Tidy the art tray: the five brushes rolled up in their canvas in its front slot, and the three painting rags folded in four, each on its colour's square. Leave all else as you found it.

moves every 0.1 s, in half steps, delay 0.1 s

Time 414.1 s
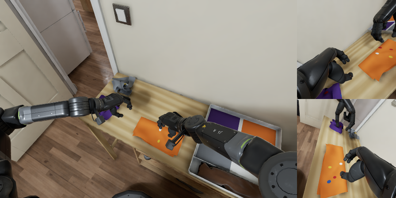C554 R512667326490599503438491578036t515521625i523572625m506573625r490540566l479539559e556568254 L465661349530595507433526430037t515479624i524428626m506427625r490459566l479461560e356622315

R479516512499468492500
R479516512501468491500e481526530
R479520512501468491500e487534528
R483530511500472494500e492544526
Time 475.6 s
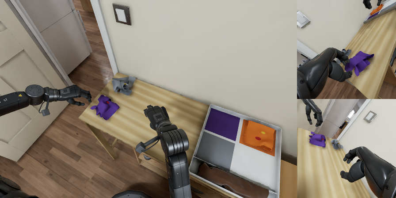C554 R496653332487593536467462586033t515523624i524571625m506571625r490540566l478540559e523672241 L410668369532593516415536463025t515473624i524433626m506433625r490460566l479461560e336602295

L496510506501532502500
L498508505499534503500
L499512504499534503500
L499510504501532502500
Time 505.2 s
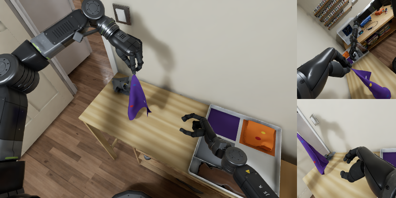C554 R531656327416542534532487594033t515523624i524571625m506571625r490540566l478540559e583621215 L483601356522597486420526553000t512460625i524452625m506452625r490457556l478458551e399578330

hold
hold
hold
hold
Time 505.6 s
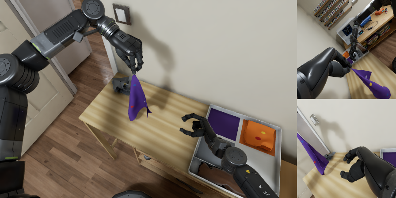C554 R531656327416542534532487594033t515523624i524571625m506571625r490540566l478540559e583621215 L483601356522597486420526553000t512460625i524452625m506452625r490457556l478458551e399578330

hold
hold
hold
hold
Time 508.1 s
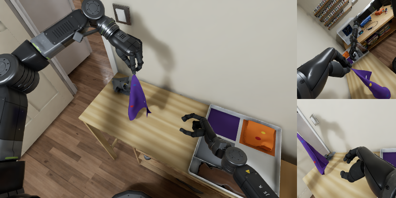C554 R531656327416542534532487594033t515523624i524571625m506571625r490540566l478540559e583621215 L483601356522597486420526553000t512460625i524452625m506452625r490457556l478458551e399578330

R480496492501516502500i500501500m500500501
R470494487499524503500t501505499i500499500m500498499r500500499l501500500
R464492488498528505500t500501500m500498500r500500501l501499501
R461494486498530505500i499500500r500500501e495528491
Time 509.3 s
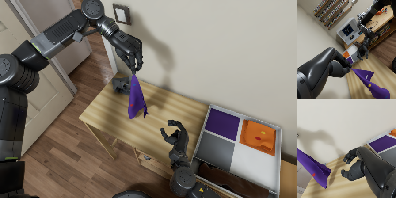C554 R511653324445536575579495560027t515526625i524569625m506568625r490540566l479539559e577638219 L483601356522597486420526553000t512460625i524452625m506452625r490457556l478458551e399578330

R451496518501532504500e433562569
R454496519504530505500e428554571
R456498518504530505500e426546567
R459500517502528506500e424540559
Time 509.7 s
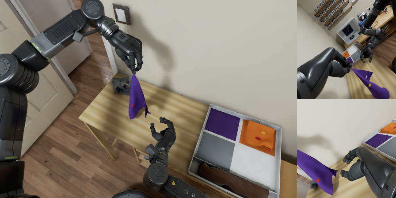C554 R502652328462533587591497541027t515526625i524568626m506568626r490540566l479539559e563651233 L483602356522597486420526553000t512460625i524452625m506452625r490457556l478458551e399578330

R463498515501526504500e421540546
R472498512501520504500e432536529
R481498507501514502500e449526516
R490498502
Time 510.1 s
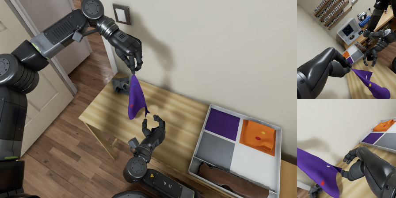C554 R495652332477531592597500524027t515526625i524568626m506568626r490540566l479539559e547659243 L483601356522596486420526553000t512460625i524452625m506452625r490457556l478458551e399578330

R497498499502502499500
hold
hold
hold
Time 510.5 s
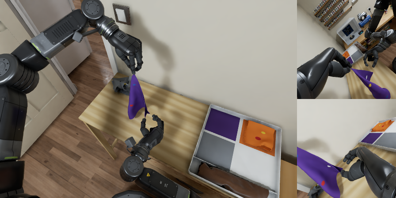C554 R494652332479531593597499522027t515526625i524568626m506568626r490540566l479539559e543661243 L483601356522596486420526553000t512460625i524452625m506452625r490457556l478458551e399578330

hold
hold
hold
R493500498501506502500t500503500i500498500m500497500
R485504499503512501500t500504499m500497499
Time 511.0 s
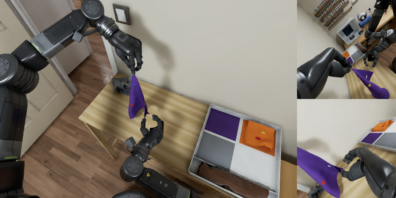C554 R494653332479531593598499522027t515526625i524568626m506568626r490540566l479539559e543661243 L483601356522596486420526553000t512460625i524452625m506452625r490457556l478458551e399578330

R473506501505518502500t501509498i500496499m500496498r500500498l500501499e439526514
R467506503507522502500t500502500i500499500m500498500r500500499l500501500e421534510
R469508507506522500500t500504499i500498499m500497499l500500499e418532504
R476508511504518501500t500506498i500497499m500496499r500500497l501500498e428524501
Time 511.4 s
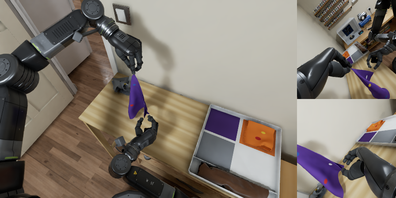C554 R489654333492527596600500508018t516532624i524565625m506564625r490540565l478539559e532666246 L483601356522596486420526553000t512460625i524452625m506452625r490457556l478458551e399578330

R488508519503510501500t500497500i500500501m500501500r500500501l500500501
R497508527i500501501e487492517
R501506527l500500502e503482525
R502504523t500498501e506480523
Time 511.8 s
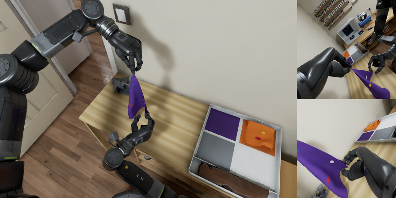C554 R487656338498526597600500502019t515530624i524564626m506564625r490540566l478539559e522668247 L483601356522596486420526553000t512460625i524452625m506452625r490457556l478458551e399578330

R502502516e505482519
R500500511e505486515
Re503492509
hold
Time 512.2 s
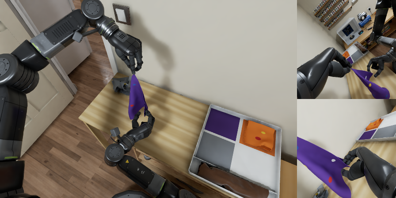C554 R487657342498526597600500502020t515529624i524564626m506565625r490540566l479539560e523664252 L483601356522596486420526553000t512460625i524452625m506452625r490457556l478458551e399578330

R501498497
hold
hold
hold
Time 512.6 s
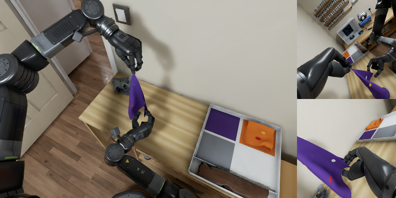C554 R487657342498526597600500502020t515529624i524564626m506565625r490540566l479539560e523664252 L483601356522596486420526553000t512460625i524452625m506452625r490457556l478458551e399578330

hold
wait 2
Rt500501500i500498500m500499500
Rt500505500i500495500m500496500
Ri500495500
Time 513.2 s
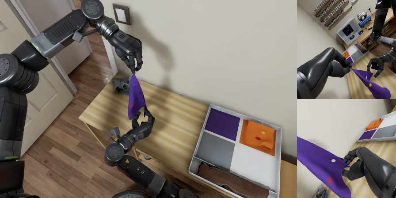C554 R487657342498526597600500502019t515530624i524564626m506564625r490540566l479539560e523664252 L483601356522596486420526553000t512460625i524452625m506452625r490457556l478458551e399578330

Rt500504500i500494500m500496500
Rt500504500i500494500m500496500
Rt500504500i500494500m500496500
Rt500504500i500494499m500496500
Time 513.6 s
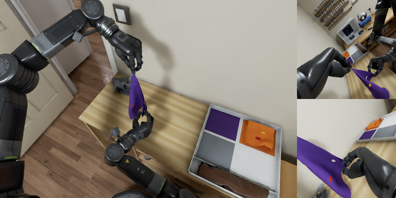C554 R487657342498526597600500502007t515535624i524556626m506559625r490540566l479539560e523664252 L483601356522596486420526553000t512460625i524452625m506452625r490457556l478458551e399578330

Rt500504500i500494499m500496500
Rt499504500i500495499m500496500
Rt499504500i500496500m500495500
Rt500505500i500496499m500495500
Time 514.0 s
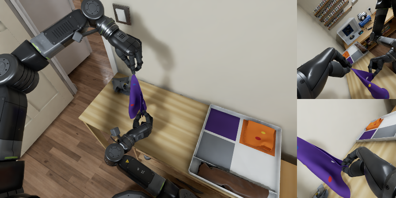C554 R487657342498526597600500502000t515539625i524551625m506554625r490540566l479539560e523664252 L483601356522596486420526553000t512460625i524452625m506452625r490457556l478458551e399578330

Rt500506500m500495500
Rt501507499m500494500
Rt501505499i499499500m500498499
Rt501510496i498496499m499495497r500500499l500500499
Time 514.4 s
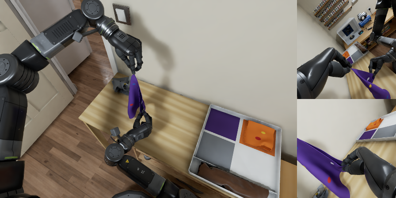C554 R487657342498526597600500502000t514539626i525549625m507552627r490540566l479539560e523664252 L483601356522596486420526553000t512460625i524452625m506452625r490457556l478458551e399578330

Rt501515495i497494498m499493496r500500497l501500497
hold
Rr500500497
Rt502514495r500500497l500500498
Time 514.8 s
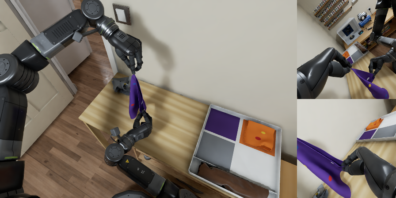C554 R487657342498526597600500502000t514540625i524549625m507552626r490540563l479539557e523664252 L483601356522596486420526553000t512460625i524452625m506452625r490457556l478458551e399578330

Rr500500497l500500498
Rr500500497l500500498
Rr500500497l501501498
Rl500501498
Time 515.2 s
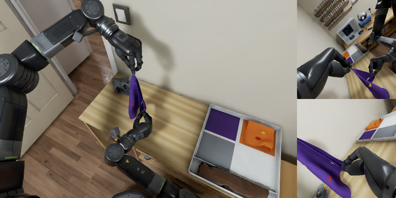C554 R487657342498526597600500502000t514540625i524549625m507551626r490540560l479539555e523664252 L483601356522596486420526553000t512460625i524452625m506452625r490457556l478458551e399578330

Rr500501498l500501498
Rl500501498
Rr499501498
hold
Rr499501499l500501499
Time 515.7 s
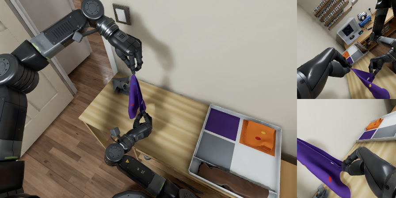C554 R487657342498526597600500502000t514540625i523549625m507551626r490541557l479541552e523664252 L483601356522596486420526553000t512460625i524452625m506452625r490457556l478458551e399578330

Rr500502499
hold
hold
hold
hold
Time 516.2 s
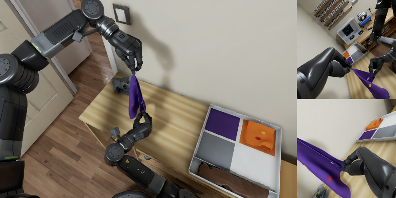C554 R487657342498526597600500502000t514540625i523549625m507551626r490543556l478542551e523664252 L483601356522596486420526553000t512460625i524452625m506452625r490457556l478458551e399578330

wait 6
R512492491497494499500e510508488 L501500496498494501500
R524484485492488496500e523512475 L499504496498486501500
R535476479490484495500 L498506494497476503500
R541472477487480494500 L499506492494472502500
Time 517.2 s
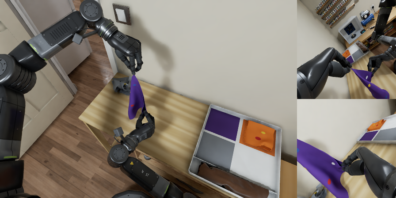C554 R490655341493530595600499508000t514540625i523549625m507551626r490543556l478542551e526666249 L483602356523596486416526547000t512460625i524452625m506452625r490457556l478458551e397578330

R545470477487478492500 L498506494494470502500
R545468477487478492500 L497506497494470502500
R542468476487480492500 L496508495494470502500
R539470478484480491500e563468486 L497510492494470502500
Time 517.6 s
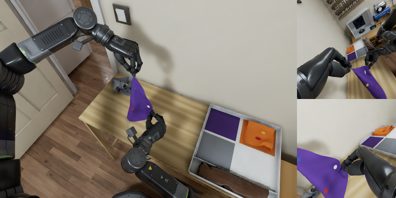C554 R499650336480540589597495524000t514540625i524549625m507551626r490543556l478542551e540663244 L482604356524596487407526526000t512460625i524452625m506452625r490457556l478458551e389577328

R536472481483480489500e559464492 L497510492494470500500
R532472482484482486500e550464492 L499514492494470500500
R530474483484484486500e546464492 L499516492496470499500
R530474483483484487500 L498514490496470499500
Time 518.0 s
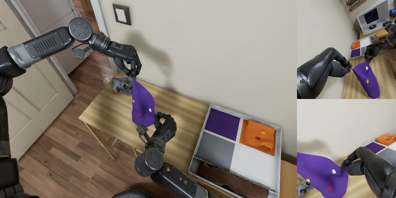C554 R506645332472553580592490538000t514540625i524549625m507551626r490543556l478542551e552656241 L482608355526596488404526503000t512460625i524452625m506452625r490457556l478458551e381577326

R532476482483482487500 L498514490496470499500
R532474482483482487500 L498514490495470498500
R532474482484484486500 L500516489493470498500
R531474485484484486500 L500516489494468500500
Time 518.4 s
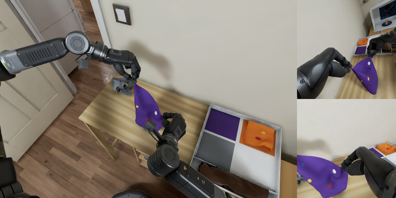C554 R512640328468565569585487551000t514540625i523549625m507551626r490543556l478542551e561648239 L482611353530595490406527480000t512460625i524452625m506452625r490457556l478458551e375574323

R529476485483482487500 L498516490496470499500e492460477
R529474485484482485500 L498516488496470499500e497454475
R525474487487484481500 L502516487496470499500
R519474489489486481500 L505514485497468499500
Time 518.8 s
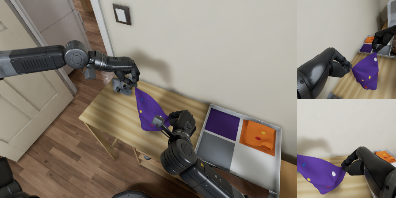C554 R518635325468576557576485563000t514540625i523549625m507551626r490543556l478542551e568639237 L481615352532595493413526457000t512460625i524452625m506452625r490457556l478458551e373567318

R516476490489486481500 L505514483500468500500e541410455
R515478488491486480500 L504512482500470500500e559402445
R511482490492488484500 L501510485498476501500e550430456
R508486493493492488500 L502506487498482501500e528466477
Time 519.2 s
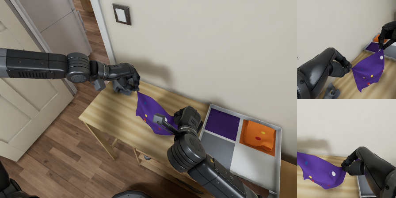C554 R522631323475584548566479572000t514540625i523549625m507551626r490543556l478542551e572631237 L483619349533594500425526439000t512460625i524452625m506452625r490457556l478458551e381549309

R507488495496494489500 L502508489497484499500e501502504
R505488496496494489500 L501506491499484498500e483526519
R509484495493490488500 L501510491499478498500e477544532
R512480491491488482500 L504510488499472498500e483548536
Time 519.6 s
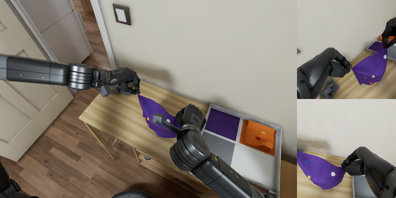C554 R524629322480588543560477576000t514540625i523549625m507551626r490543556l478542551e574627237 L483621347533594503433526430000t512460625i524452625m506452625r490457556l478458551e383548308

R514478491491486482500 L507510485499472498500e495542534
R514480491492488484500 L505508485500474500500e504534528
R510484492495490485500 L504508488500478500500e509522520
R506488494496492489500 L503506490499484498500e509516514
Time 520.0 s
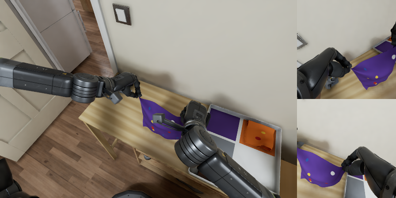C554 R527625320488593536550475583000t514540625i523549625m507551626r490543556l478542551e576622237 L484623345533594509449526418000t512460625i524452625m506452625r490457556l478458551e381557315

Le507510508
R501494497 L499498496500498500500
hold
L499498496
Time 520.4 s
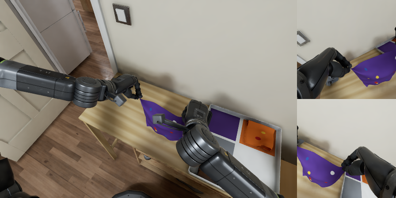C554 R528624320490594534547474585000t514540625i523549625m507551626r490543556l478542551e576620237 L485624344533594510453526415000t512460625i524452625m506452625r490457556l478458551e382559317

hold
hold
L499498498
hold
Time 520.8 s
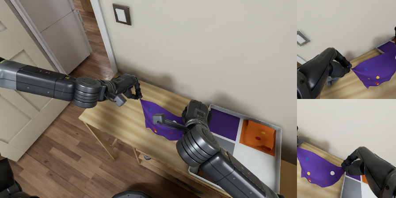C554 R528624320490594534547474584000t514540625i523549625m507551626r490543556l478542551e576620236 L485624344533594510453526415000t512460625i524452625m506452625r490457556l478458551e382559317

hold
hold
hold
hold
